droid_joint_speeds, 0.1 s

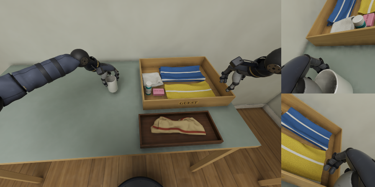R joints 81 80 -76 114 66 -67 45, 518 -387 194, 0 1 -100, 99 -12 0, 40, tips 15 20 124, 24 74 125, 7 75 125, -10 40 66, -21 39 59. L joints 78 43 -83 85 82 -50 -1, 634 167 107, 0 0 -100, -75 67 -1, 53, tips 15 -12 124, 24 -81 125, 7 -81 125, -10 -43 56, -22 -41 51. Torso joints 708. Base. Head 0 49. Camera 129 0 577, 66 0 -75, 0 -100 0

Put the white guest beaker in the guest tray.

[0.00, 0.01, 0.00, 0.00, 0.00, 0.01, 0.00, 0.58, 0.000, 0.000, 0.000, 0.000, 0.000, 0.000, 0.000, 0.000, 0.000, 0.000, 0.000, 0.000, 0.000, 0.000, 0.000, 0.11, 0.00, 0.02, 0.19, -0.01, -0.13, 0.12, 0.60, 0.000, 0.000, 0.000, 0.000, 0.000, 0.000, 0.000, 0.000, 0.000, 0.000, 0.000, 0.000, 0.000, 0.000, 0.000, 0.001, 0.000, 0.000, 0.00, 0.00, 0.00]
